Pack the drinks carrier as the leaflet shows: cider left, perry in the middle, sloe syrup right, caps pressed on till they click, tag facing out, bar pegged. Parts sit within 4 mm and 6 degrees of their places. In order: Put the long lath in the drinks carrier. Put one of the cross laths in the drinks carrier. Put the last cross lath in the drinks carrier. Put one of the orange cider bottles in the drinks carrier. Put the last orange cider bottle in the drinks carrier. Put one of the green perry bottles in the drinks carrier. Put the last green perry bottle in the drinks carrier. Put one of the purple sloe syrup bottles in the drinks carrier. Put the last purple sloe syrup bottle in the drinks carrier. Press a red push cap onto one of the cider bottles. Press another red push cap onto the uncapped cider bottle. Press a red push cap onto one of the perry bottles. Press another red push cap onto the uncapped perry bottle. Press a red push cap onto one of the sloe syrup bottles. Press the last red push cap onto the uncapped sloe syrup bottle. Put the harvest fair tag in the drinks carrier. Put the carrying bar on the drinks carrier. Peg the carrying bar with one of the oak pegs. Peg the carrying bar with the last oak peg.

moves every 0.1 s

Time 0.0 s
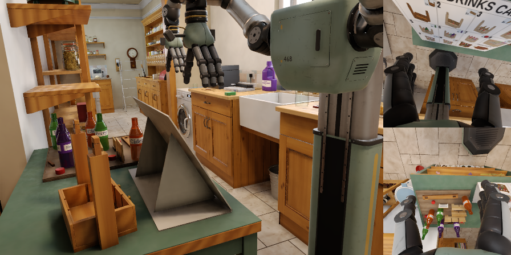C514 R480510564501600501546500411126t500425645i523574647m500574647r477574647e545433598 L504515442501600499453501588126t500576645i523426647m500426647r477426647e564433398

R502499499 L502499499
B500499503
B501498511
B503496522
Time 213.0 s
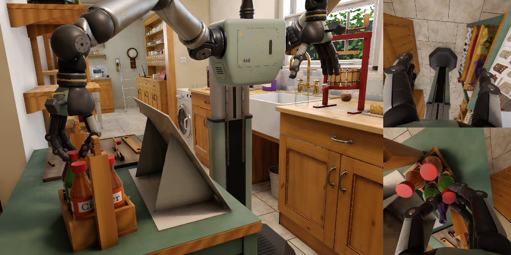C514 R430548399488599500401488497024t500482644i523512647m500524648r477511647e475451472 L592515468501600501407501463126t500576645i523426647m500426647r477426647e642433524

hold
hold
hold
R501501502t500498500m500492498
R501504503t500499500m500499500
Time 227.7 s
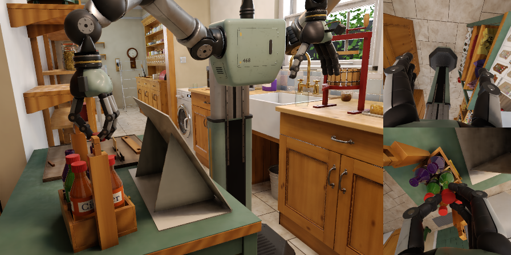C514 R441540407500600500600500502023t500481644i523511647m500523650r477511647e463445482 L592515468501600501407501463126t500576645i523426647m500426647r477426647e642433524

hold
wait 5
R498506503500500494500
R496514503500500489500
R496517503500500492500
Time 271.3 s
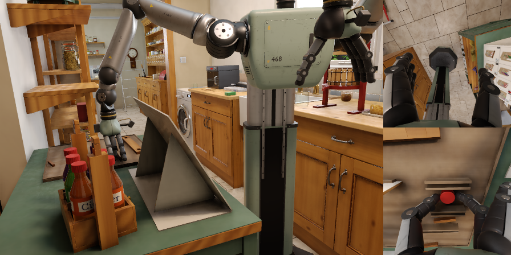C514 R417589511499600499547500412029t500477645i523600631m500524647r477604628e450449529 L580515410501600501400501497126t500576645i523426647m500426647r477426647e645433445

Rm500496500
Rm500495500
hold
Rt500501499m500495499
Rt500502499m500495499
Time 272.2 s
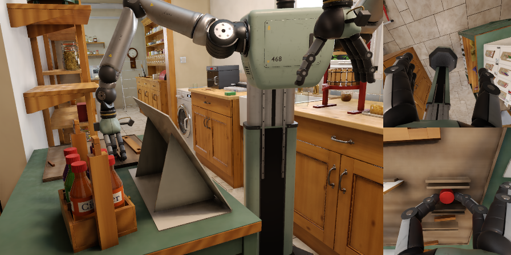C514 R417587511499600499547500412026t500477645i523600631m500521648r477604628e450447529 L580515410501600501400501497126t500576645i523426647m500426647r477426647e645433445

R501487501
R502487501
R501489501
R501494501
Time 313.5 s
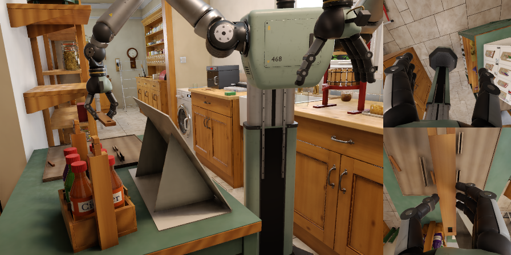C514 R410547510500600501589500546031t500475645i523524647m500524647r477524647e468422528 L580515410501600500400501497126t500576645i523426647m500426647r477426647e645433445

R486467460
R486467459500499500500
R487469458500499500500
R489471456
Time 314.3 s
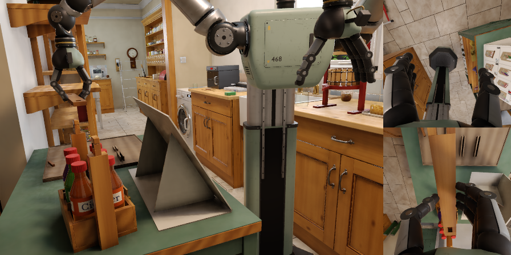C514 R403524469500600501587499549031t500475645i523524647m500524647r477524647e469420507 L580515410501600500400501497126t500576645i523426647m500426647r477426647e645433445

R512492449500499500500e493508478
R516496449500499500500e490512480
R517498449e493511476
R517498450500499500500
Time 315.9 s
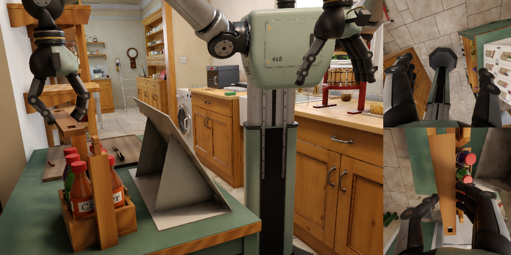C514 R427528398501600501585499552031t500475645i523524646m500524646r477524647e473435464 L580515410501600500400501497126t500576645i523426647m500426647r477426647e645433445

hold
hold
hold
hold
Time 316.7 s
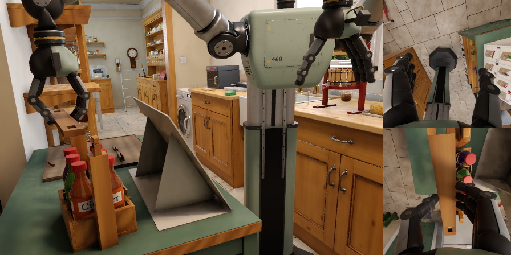C514 R427528398501600501585499552031t500475645i523524646m500524646r477524647e473435464 L580515410501600500400501497126t500576645i523426647m500426647r477426647e645433445

hold
hold
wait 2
R509499505
R517499510
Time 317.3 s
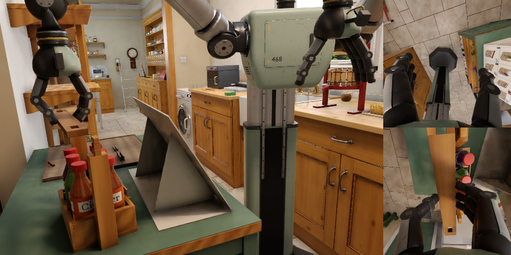C514 R429528399501600501585499552031t500475645i523524646m500524646r477524647e473434465 L580515410501600501400501497126t500576645i523426647m500426647r477426647e645433445

R520499512500500499500
R519500510
R513503507e494502506
R507505504e492507503
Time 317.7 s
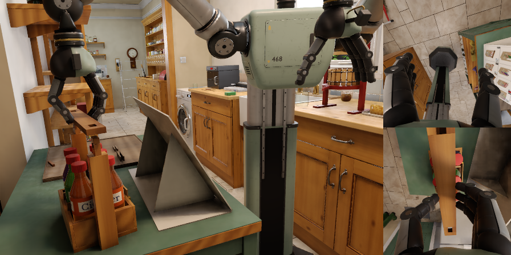C514 R435529403501600501585498552031t500475645i523524646m500524646r477524647e472431470 L580515410501600500400501497126t500576645i523426647m500426647r477426647e645433445

R503505503e496506499
hold
hold
hold
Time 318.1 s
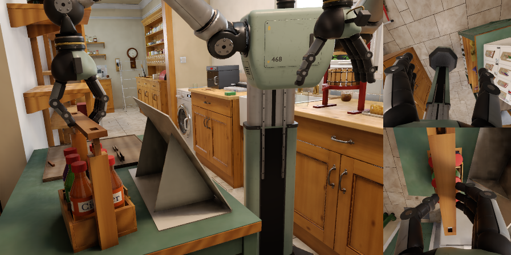C514 R435531403502600501585498552031t500475645i523524646m500524646r477524647e471432471 L580515410501600501400501497126t500576645i523426647m500426647r477426647e645433445

hold
R501498501
hold
hold
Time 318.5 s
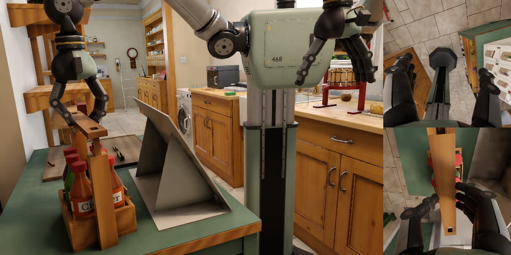C514 R435530403502600501585498552031t500475645i523524646m500524646r477524647e471432471 L580515410501600500400501497126t500576645i523426647m500426647r477426647e645433445

hold
hold
R501502502499501500500
R501506502
R501508502
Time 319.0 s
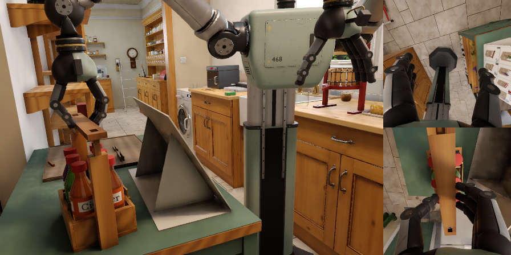C514 R435532403502600501586498551031t500475645i523524646m500524646r477524647e470433471 L580515410501600500400501497126t500576645i523426647m500426647r477426647e645433445

R501507501
hold
hold
R502498501
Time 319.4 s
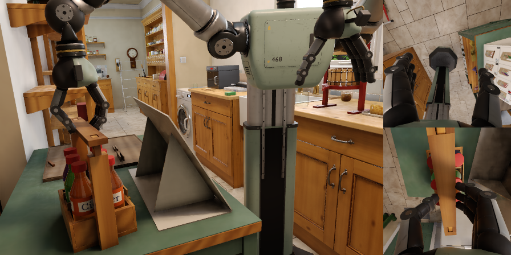C514 R435534403502600501586498551031t500475645i523524646m500524646r477524647e469434471 L580515410501600501400501497126t500576645i523426647m500426647r477426647e645433445

hold
hold
hold
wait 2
R501505502500500501500
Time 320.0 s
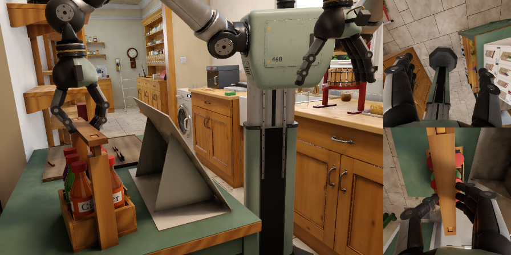C514 R435535403502600501586498551031t500475645i523524646m500524646r477524647e469434471 L580515410501600501400501497126t500576645i523426647m500426647r477426647e645433445

R501513502
R501516502
R501514502
R502508502
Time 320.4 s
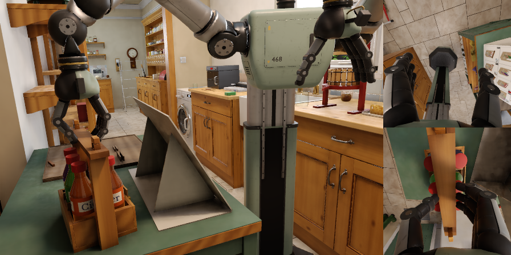C514 R435541403501600501586499551031t500475645i523524646m500524646r477524647e467437470 L580515410501600500400501497126t500576645i523426647m500426647r477426647e645433445

hold
R501501501
R501501501
Rt500508498i500496499m500496499r500495499
Rt500503500i500499500m500499500r500498500
R501500501t500499500i500501500m500501500r500501500
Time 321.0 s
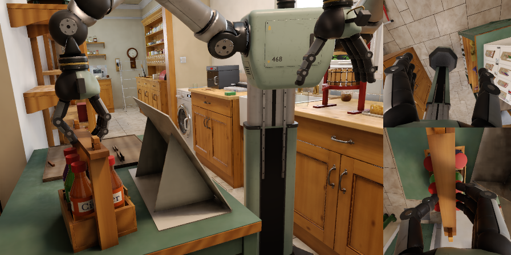C514 R435541403501600501586499551032t500474645i523524646m500524646r477524647e467437470 L580515410501600500400501497126t500576645i523426647m500426647r477426647e645433445

hold
R501499501t500499500i500501500m500501500r500501500
R501497501t500499500i500501500m500501500r500501500
Rt500497500i500503500m500503500r500503500
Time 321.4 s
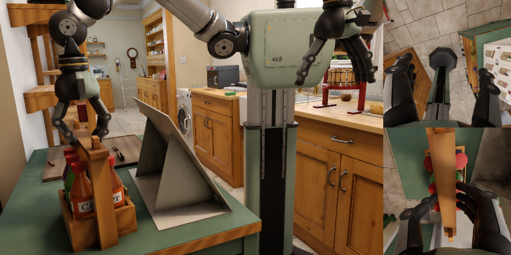C514 R435541403501600501586499551035t500473645i523526646m500526646r477526647e467437470 L580515410501600501400501497126t500576645i523426647m500426647r477426647e645433445

Rt500493500i500506500m500506500r500507500
Rt500493500i500506500m500507500
Ri500505500m500505500r500505500
hold
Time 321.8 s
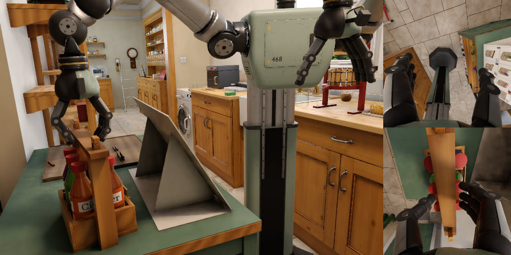C514 R435541403501600501586499551048t500466645i523532646m500532646r477532647e467437470 L580515410501600500400501497126t500576645i523426647m500426647r477426647e645433445

R501496502
R501486503
R500476505
R495475514
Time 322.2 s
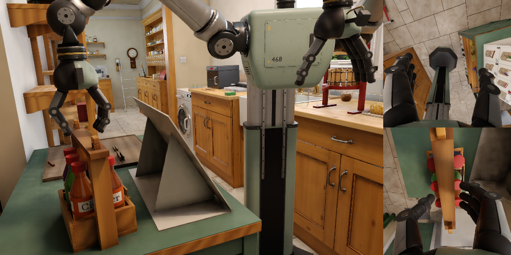C514 R435534404501600501586499552049t500466645i523533646m500533646r477533647e468434471 L580515410501600501400501497126t500576645i523426647m500426647r477426647e645433445

R491479523
R489484526
R490488524
R495493515
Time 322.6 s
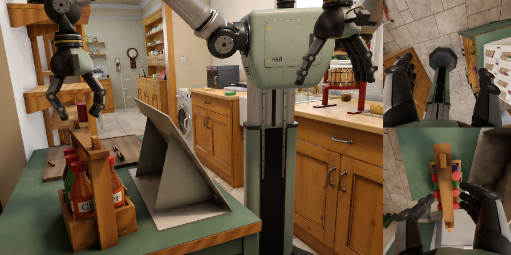C514 R429528414501600500586499551049t500466645i523533646m500533646r477533647e467430479 L580515411501600500400501497126t500576645i523426647m500426647r477426647e645433445

R500498505
hold
hold
hold
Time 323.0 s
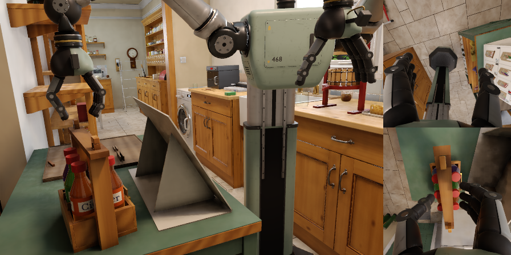C514 R430528414501600501586499551049t500466645i523533646m500533646r477533647e467430480 L580515410501600501400501497126t500576645i523426647m500426647r477426647e645433445

R501498502
hold
R501498502
hold
hold
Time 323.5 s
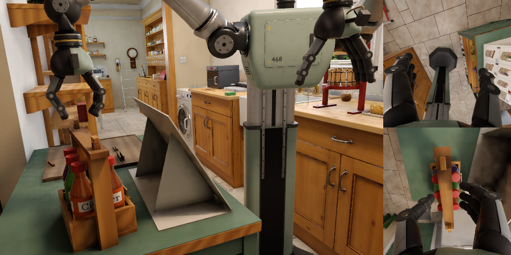C514 R429528414501600501586499551049t500466645i523533646m500533646r477533647e467430480 L580515410501600500400501497126t500576645i523426647m500426647r477426647e645433445

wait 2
Rt500498501i500504501m500502501r500504501
Rt500488503i500518502m500512503r500516501
Rt500477503i500541499m500526503r500542498
Rt500467501i500553490m500535500r500557487
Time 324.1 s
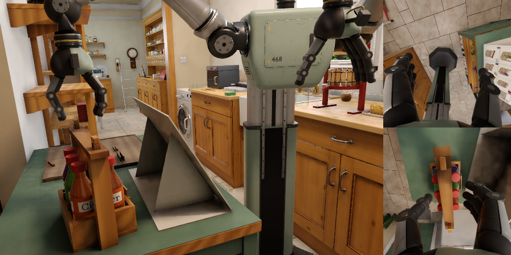C514 R429528414501600501586499551071t500456648i523551649m500545649r477550649e467430480 L580515410501600500400501497126t500576645i523426647m500426647r477426647e645433445

Rt500470498i500548483m500529497
Ri500525488r500527486
Rt500488497i500513491r500515490
Ri500508493r500509493
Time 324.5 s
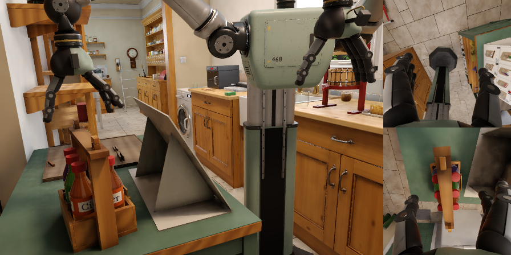C514 R429528414501600501586499551126t500428646i523596635m500573647r477597633e467430480 L580515410501600501400501497126t500576645i523426647m500426647r477426647e645433445

Rr500505496
Rt500499499 B498498505
B491492518
B482483535
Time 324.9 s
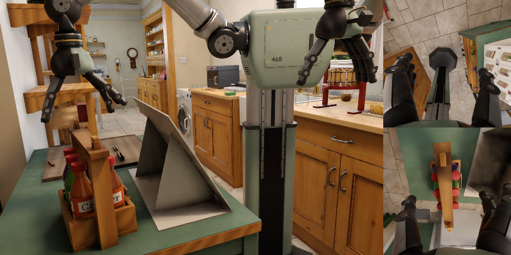C514 R431528412501600501585499553126t500425645i523602629m500573647r477602629e467430479 L581515411501600501400501494126t500576645i523426647m500426647r477426647e646433448

B475476550
B472471558
B471471559
B474474553
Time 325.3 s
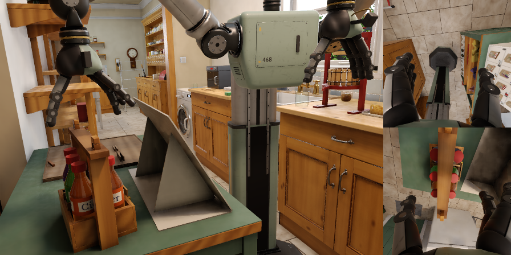C514 R440528400501600501575499567126t500425645i523602629m500573647r477603629e465430471 L588515424501600500402501478126t500576645i523426647m500426647r477426647e646433470

B481481540
B490489523
hold
hold
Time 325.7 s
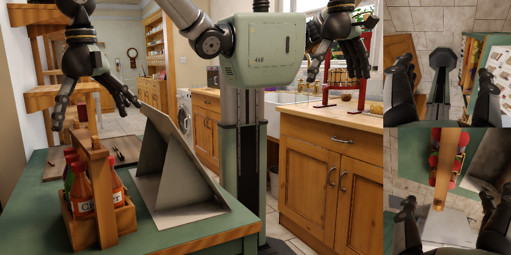C514 R445528393501600501569499572126t500425645i523602629m500573647r477603629e465430466 L591515429501600501405501470126t500576645i523426647m500426647r477426647e645433480

hold
hold
hold
hold
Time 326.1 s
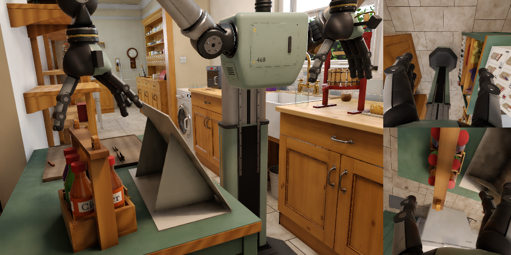C514 R445528393501600501569499572126t500425645i523602629m500573647r477603629e465429467 L591515429501600501404501470126t500576645i523426647m500426647r477426647e645433480

hold
hold
hold
hold
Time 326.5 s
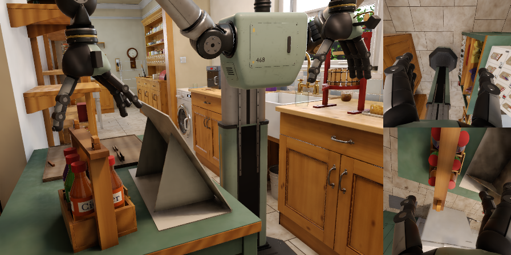C514 R445528393501600501569499572126t500425645i523602629m500573647r477603629e465430467 L591515429501600501404501470126t500576645i523426647m500426647r477426647e645433480

R495499515500506500500t500504500m500496500
R488499530500514500500t500507500m500493500
R482498543500521500500t500510500m500490500
R479498550500527500500t500510500m500490500
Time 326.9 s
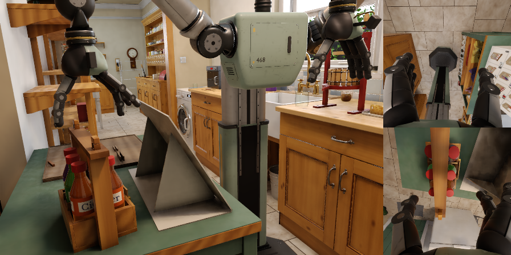C514 R440528404501600501581499558117t500431645i523602629m500566647r477603629e458429476 L591515429501600501404501471126t500576645i523426647m500426647r477426647e645433480

R478498554500530500500t500509500m500490500
R479499553500532500500t500508500m500490500
R480499550501532500500t500506500m500489500e487502540
R480499549501532500500t500506500m500489500e492501537
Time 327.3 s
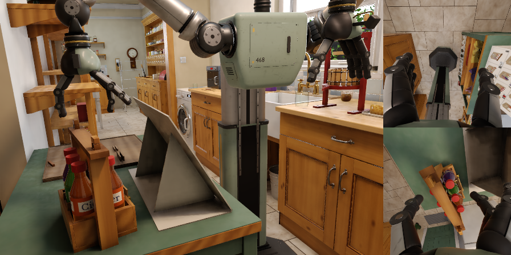C514 R430528426502600499599499514094t500441646i523602629m500553647r477603629e448430497 L591515429501600501404501470126t500576645i523426647m500426647r477426647e645433480

R480499547501532500500t500507499m500489497
R480501546501532500500t500508499m500489492
R479504545501532500500t500508499m500489488
R477507542501532501500t500508499m500490487
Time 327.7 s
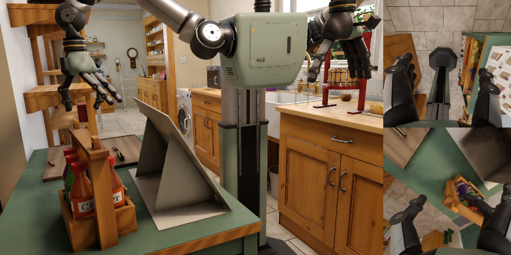C514 R420529445501600499594498466071t500449645i523602629m500538639r477603629e445432514 L591515429501600501404501470126t500576645i523426647m500426647r477426647e645433480

R476510539501532501500t500509495m500490491
R476513537500532500500t500509492m500490495
R474517535500533500500t500509489m500489498
R473520532500532500500t500509488m500495500
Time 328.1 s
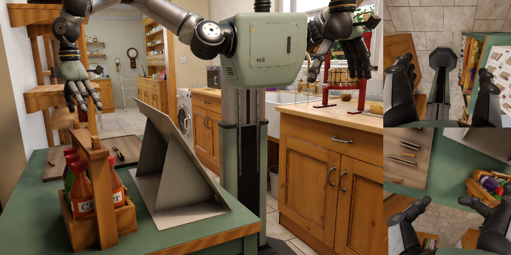C514 R408536461501600499566499425047t500460638i523602629m500526630r477603629e442436524 L591515429501600501404501470126t500576645i523426647m500426647r477426647e645433480

R473523529501531500500t500510491m500495500
R472524528501532500500t500509495m500496500
R472525527500532500500t500508498
R471527527500532500500t500506500
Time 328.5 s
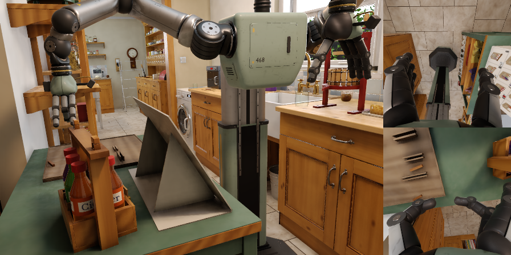C514 R395546472501600499523499403031t500471628i523602629m500520630r477603629e438444528 L591515429501600501404501470126t500576645i523426647m500426647r477426647e645433480

R470527528500532501500t500507501
R470527528500532501500
R469529529500532500500
R468530530500532500500t500500499m500498499
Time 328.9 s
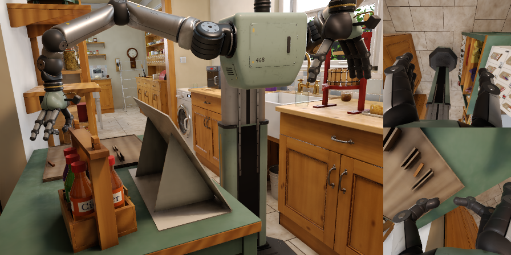C514 R381559484501600499474500403024t500477629i523602629m500519630r477603629e434455529 L591515429501600501404501470126t500576645i523426647m500426647r477426647e645433480

R467531531500532500500t500501498i500498502m500494498r500497503
R466531532501530501500t500502500i500501500m500500501r500501500
R470530528501526501500t500502500i500500501m500498500r500499501
R475528523500521501500i500501500m500503501r500501499
